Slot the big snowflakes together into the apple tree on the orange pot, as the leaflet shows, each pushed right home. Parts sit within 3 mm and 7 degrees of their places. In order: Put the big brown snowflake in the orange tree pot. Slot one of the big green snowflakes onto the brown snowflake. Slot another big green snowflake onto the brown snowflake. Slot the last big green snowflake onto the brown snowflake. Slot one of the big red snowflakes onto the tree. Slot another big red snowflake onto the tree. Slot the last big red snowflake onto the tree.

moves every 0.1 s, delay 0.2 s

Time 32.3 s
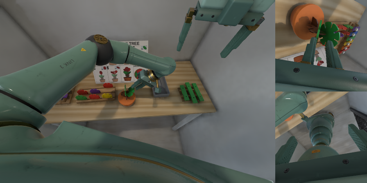C558 R547549310500600501597500475110e605501267 L493618330434575497426435483021e466549320

L451493498515480490500
L451497499514479489500
L450500499513479489500
L449502498512479489500
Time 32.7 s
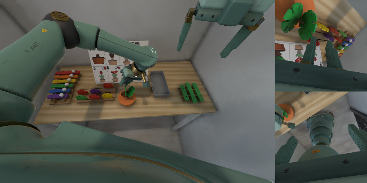C558 R547549310500600501597500475110e605501267 L476615330446584498426452453021e439540324

L450504500511478489500
L451506501510478489500
L453508500509478490500
L454510499508477490500
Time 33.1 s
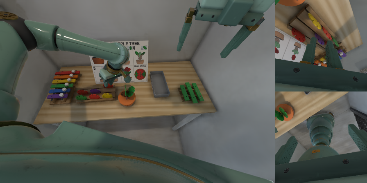C558 R547549310500600501597500475110e605501267 L455617330462592498439474425021e409541316

L453512498507476489500
L452513499507477489500
L454513499506477489500
L456514499505476489500
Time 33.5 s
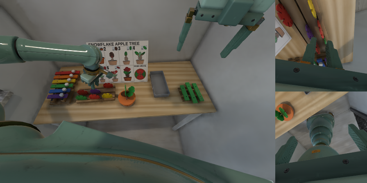C558 R547549310500600501597500475110e605501267 L435621330478597498466491407021e387544299

L457516500504477489500
L457519500503479489500
L460522498502483492500
L465523496501488495500
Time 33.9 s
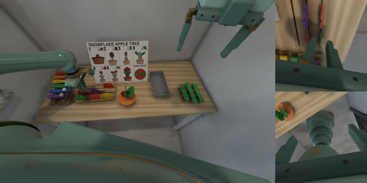C558 R547549310500600501597500475110e605501267 L414630330496600500501500400021e374545281

L477522496501494497500
L488519497
L495511499500499500500
hold
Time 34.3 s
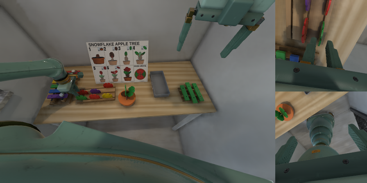C558 R547549310500600501597500475110e605501267 L406638328500600500509500400021e372545276

L501499500500500500500
hold
hold
hold
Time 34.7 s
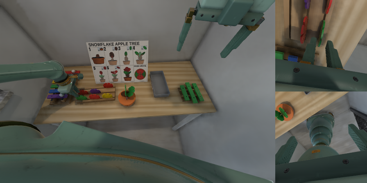C558 R547549310500600501597500475110e605501267 L406639328500600500510500400021e372546277

L499511500
L499522500
L499525500
L499521500
L499514500
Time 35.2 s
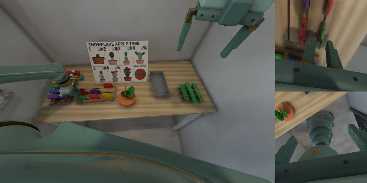C558 R547549310500600501597500475110e605501267 L405645328500600500510500400021e374548280

L500507500501500500478
L500502500
L500500500500500500500
L500500500
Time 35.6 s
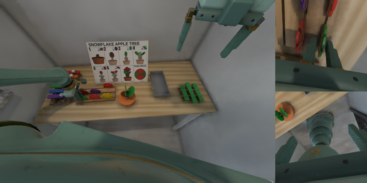C558 R547549310500600501597500475110e605501267 L405650329500600500510500400004e375549281

L500497500
L500485500
L502471499500497499500
L513464498500489494500
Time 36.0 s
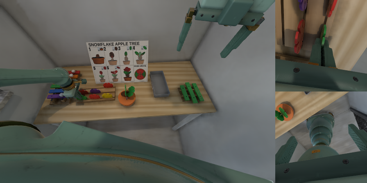C558 R547549310500600500597500475110e605501267 L405649329500600500510500400003e374548280

L523467498499481490500
L530474499498476488500
L534480500497474486500
L535483500496474485500
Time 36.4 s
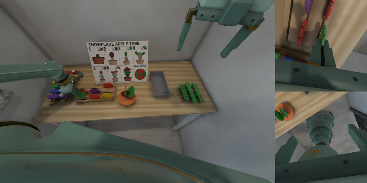C557 R547549310500600501597500475110e605501267 L411636328509600501528498404003e372545275

L535484500494474485500
L536485500493474485500
L537486500492475485500
L537487499491475485500
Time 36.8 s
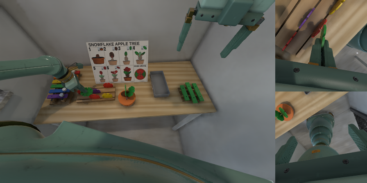C558 R547549310500600500597500475110e605501267 L426629328529596502561483422003e372545275

L537488499489475485500
L536490500488476485500
L535491500487477485500e504500510
L536493500486478485500
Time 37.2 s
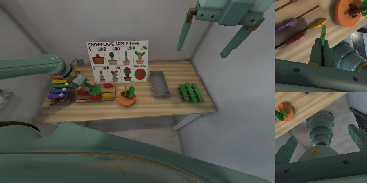C558 R547549310500600501597500475110e605501267 L442624328548588503578459453003e373545277

L537494500486479485500
L537500499486482487500
L536504500488485489500
L529510500492491493500
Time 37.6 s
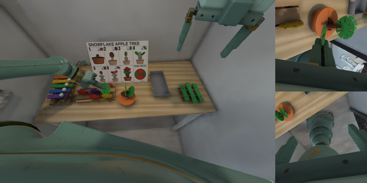C558 R547549310500600501597500475110e605501267 L459621329566575504575434493003e376547283

L521513500497496497500
L511509500
hold
hold
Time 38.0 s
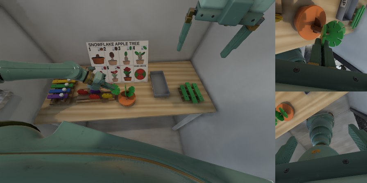C558 R547549310500600500597500475110e605501267 L469626329570571504571429505003e380550289

hold
L504503500500501500500
L509507500499501500500
L509507500
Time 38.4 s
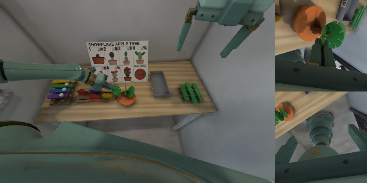C558 R547549310500600501597500475110e605501267 L470627329571571504571429504003e380550290

L506506500
L504506499
L504505499
L503503500
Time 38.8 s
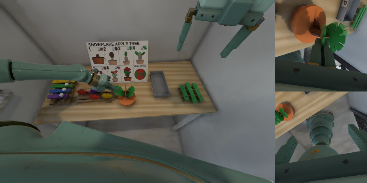C558 R547549310500600501597500475110e605501267 L473629329571571503571429504003e383552293

hold
hold
hold
L503502500
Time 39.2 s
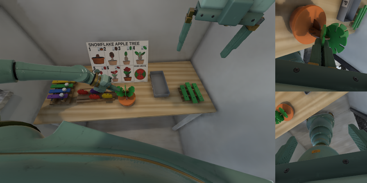C558 R547549310500600501597500475110e605501267 L473630329571571503571429504003e383552293

L505505500
L506507500
L506507500
hold
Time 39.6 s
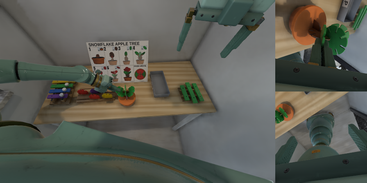C558 R547549310500600501597500475110e605501267 L475631329571571503571429504003e385553295

hold
hold
L502503500
L500502499500500501518
hold
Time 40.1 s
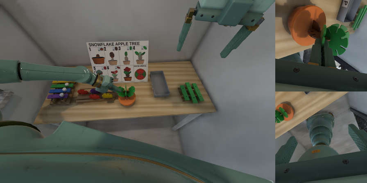C557 R547549310500600501597500475110e605501267 L475631329571571503570429504003e385554295

L501501500500500500500
hold
L497498500
L487489499501501500500
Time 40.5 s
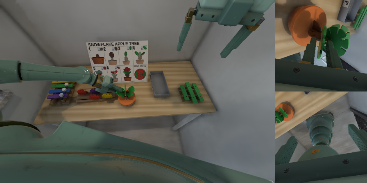C558 R547549310500600500597500475110e605501267 L475632329571571503571429504021e385554295

L476481499502502501500
L465484500507508506500
L458491502512514510500
L458498505515519513500
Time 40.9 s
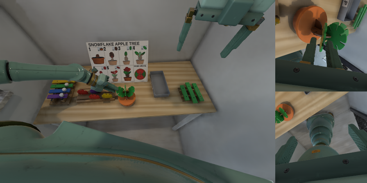C558 R547549310500600501597500475110e605501267 L466627329568573503573432497021e379550289

L461501507515521515500
L463503508515523515500
L464504508514524515500
L465505507512524515500
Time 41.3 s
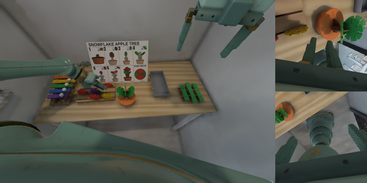C558 R547549310500600500597500475110e605501267 L447627332552586502578454457021e376547283

L465505507511524515500e499495499
L465504506510525515500e499494499
L463504505509526515500
L464505505507526515500
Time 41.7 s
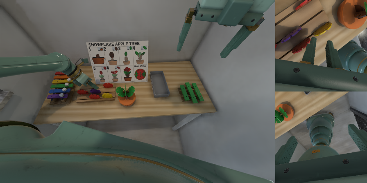C558 R547549310500600501597500475110e605501267 L432629335533594501564479426021e375546282

L464506507506526515500
L465507506505526514500
L464508505503526514500
L464510506502523513500
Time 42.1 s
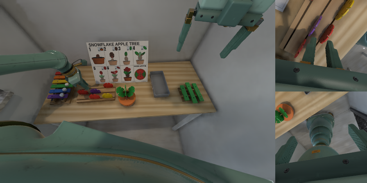C558 R547549310500600501597500475110e605501267 L417632337513599500533496406021e375545282

L466512507501520511500
L476516505500512507500
L487518502500505503500
L495513500
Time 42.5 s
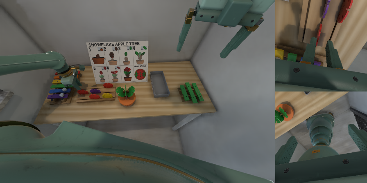C558 R547549310500600501597500475110e605501267 L405638340500600499510499400021e376547283

hold
hold
hold
L500511501
L500522503
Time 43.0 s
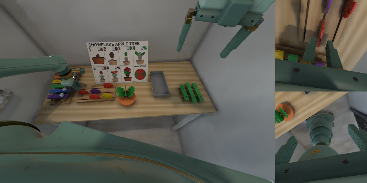C558 R547549310500600501597500475110e605501267 L404640340500600500509500400021e376548284

L500525502
L500520501501501500500
L500513500
L500506499501500500478e503500505
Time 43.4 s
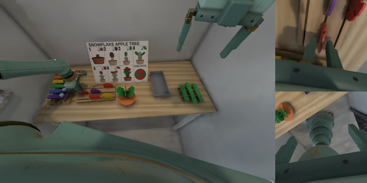C558 R547549310500600500597500475110e605501267 L404648340500600500509500400021e379551288

L500502499
L500500501500500500500
hold
L500497500
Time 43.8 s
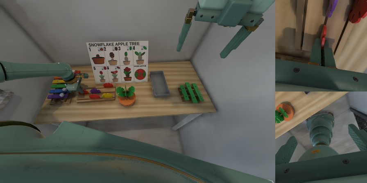C558 R547549310500600501597500475110e605501267 L404651340500600500509500400003e380551289

L500485500
L503471499
L516460497
L531457496
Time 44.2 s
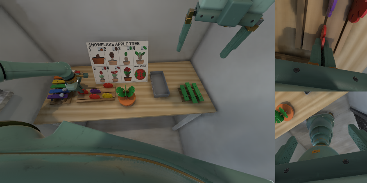C558 R547549310500600500597500475110e605501267 L404647340500600500509500400003e378549287

L544461495
L552468493499501500500
L555471490
L556472488
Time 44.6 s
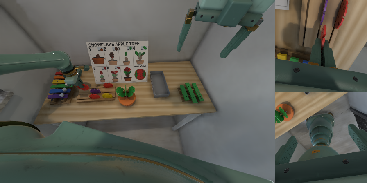C558 R547549310500600500597500475110e605501267 L418631339500600501509501400003e378546287

L558472489e520491527
L560473492499501500500
L561474493
L561476492500501499500
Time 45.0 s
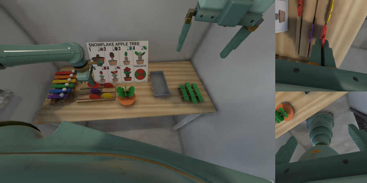C557 R547549310500600501597500475110e605501267 L442619335500600501508501400003e386542298

L559477492500501499500
L557477492
L551483492
L543492493
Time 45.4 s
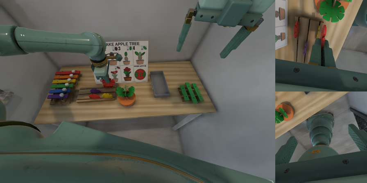C558 R547549310500600500597500475110e605501267 L467609332500600500507500400003e402538312

L528505495
L514513497
L505511498
hold
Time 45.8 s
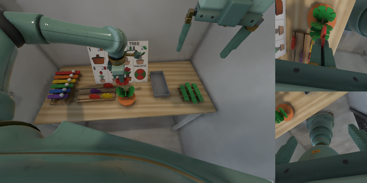C558 R547549310500600501597500475110e605501267 L483608329500600500507500400003e413538318

hold
hold
L499500500
L499500501
L499502501
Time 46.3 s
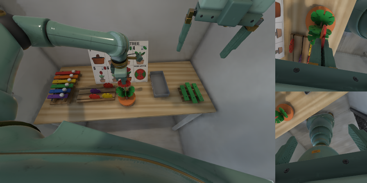C558 R547549310500600501597500475110e605501267 L484609329500600500507500400003e414538318

L500503500
hold
L500501499
hold
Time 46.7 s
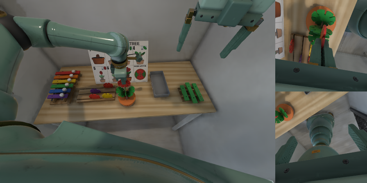C558 R547549310500600501597500475110e605501267 L483610330500600500507500400003e414539318

hold
L500503501
L500507501
L500508500
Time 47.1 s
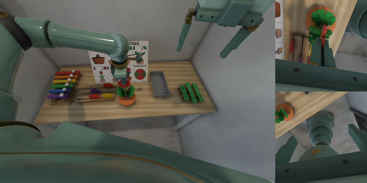C558 R547549310500600501597500475110e605501267 L483611330500600500507500400003e414540318

L500508500501501500500
L500507500
L500505500
L500503500
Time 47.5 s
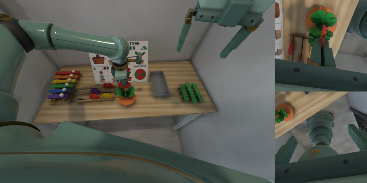C558 R547549310500600501597500475110e605501267 L483615330500600500506500400003e414542318

hold
hold
hold
L500503499
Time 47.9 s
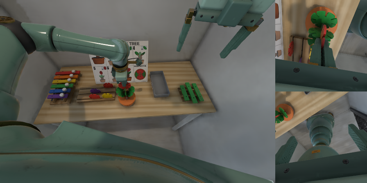C558 R547549310500600500597500475110e605501267 L483616330500600501506501400003e414542318

L500506499
L500508499
L500508500
hold
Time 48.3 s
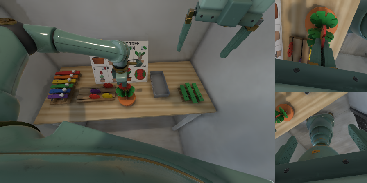C558 R547549310500600501597500475110e605501267 L483618330500600500506500400003e415544318

L499503499
hold
hold
L499502499
L500501499500500500518
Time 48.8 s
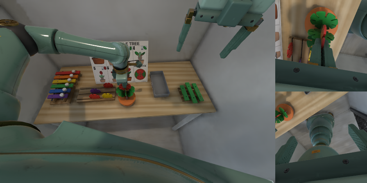C557 R547549310500600501597500475110e605501267 L484618330500600501506501400003e414544318

hold
L500501500
hold
L500496499e502494501
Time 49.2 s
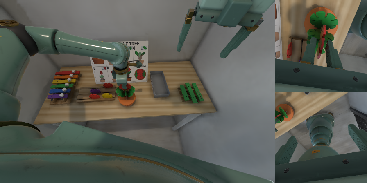C558 R547549310500600500597500475110e605501267 L484619330500600501506501400021e415544318

L500485498
L497474500
L485475509500499500500
L471485519
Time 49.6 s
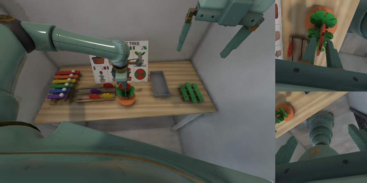C558 R547549310500600500597500475110e605501267 L483613329500600501506501400021e414539318

L460501527
L455516529499499500500
L454527530
L456531529500499501500
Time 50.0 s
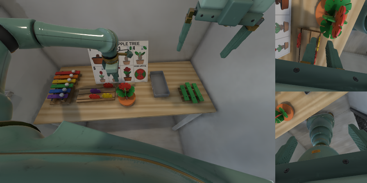C558 R547549310500600501597500475110e605501267 L468612340501600500507500400021e403540312

L460533528501499501500
L466534524
L475534517
L483532510501499500500
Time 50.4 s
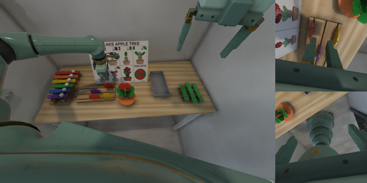C558 R547549310500600501597500475110e605501267 L450628352500600499508499400021e398548308

L491528505
L498523502
L500514501
hold
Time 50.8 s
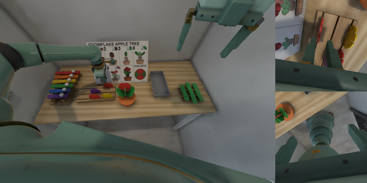C558 R547549310500600501597500475110e605501267 L446638354500600500509500400021e399553308

hold
L501499499
L501501499
L501510501
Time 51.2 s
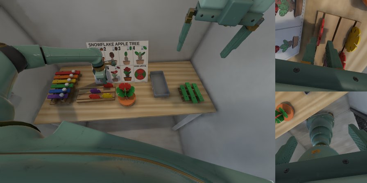C558 R547549310500600501597500475110e605501267 L446640354500600500509500400021e399554308

L501520502
L501524502
L501521501e509508504
L500514500
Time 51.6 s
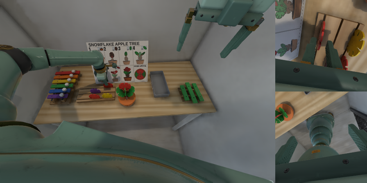C558 R547549310500600501597500475110e605501267 L447648355500600500509500400021e402558309

L500506500500501500478
L500502500
L500500500
hold
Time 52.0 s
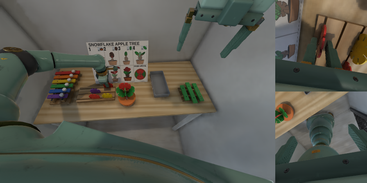C558 R547549310500600501597500475110e605501267 L447651355500600500508500400003e404559310

L500497500
L500486500
L500472499501499501500
L500459496503498505500
L500451492506497509500
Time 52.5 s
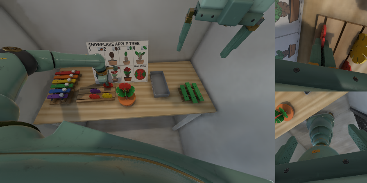C558 R547549310500600500597500475110e605501267 L447647355500600500508500400003e402556309

L502451486508495513500
L504453480510494516500
L509458474511494518500
L514461469512494518500
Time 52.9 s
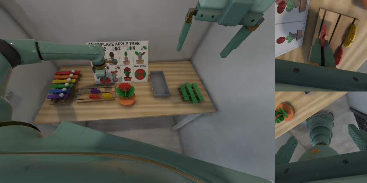C558 R547549310500600500597500475110e605501267 L448625350483598512514514402003e399546309

L518466464512494517500e536470520
L522471460513494517500
L527476458513494517500
L531482460513494517500
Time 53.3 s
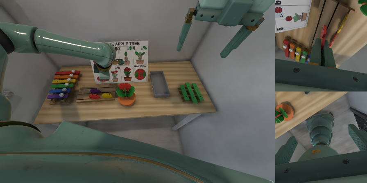C558 R547549310500600500597500475110e605501267 L454612337462589525516533407003e412533317

L534489462514495516500
L536495463514495516500
L538502467514495515500
L540508473513496513500e595508475
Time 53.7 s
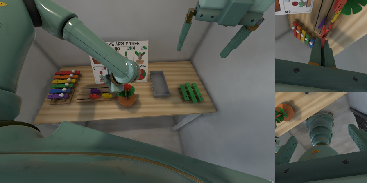C558 R547549310500600500597500475110e605501267 L467606321441571538512554417003e453522321

L537515483510498510500e567523478
L529520494507499506500e538534487
L516521505e512533498
L505518511501500501500e496527505
